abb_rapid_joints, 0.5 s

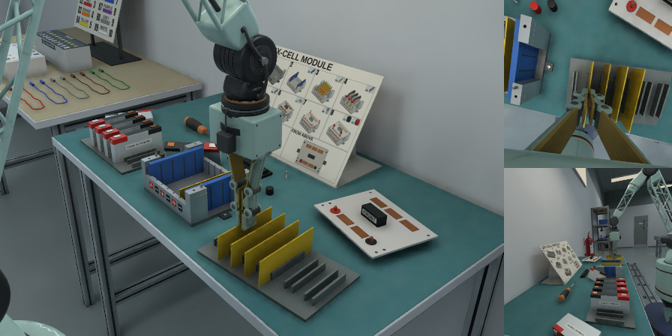R joints 87 19 129 0 32 -6, 56 -537 76, 0 0 -100, -99 -16 0, 2. Torso joints 10. Camera -680 3 668, 71 -53 -46, -60 -80 0
MoveAbsJ [87.2,18.5,129.4,-0.1,31.9,-6.1], vmax, fine, tool0;
g_MoveTo 2.4;
Set_torso [9.7];

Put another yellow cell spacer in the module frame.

MoveAbsJ [87.2,17.4,128.7,0.0,33.8,-6.1], vmax, fine, tool0;
g_MoveTo 0.0;
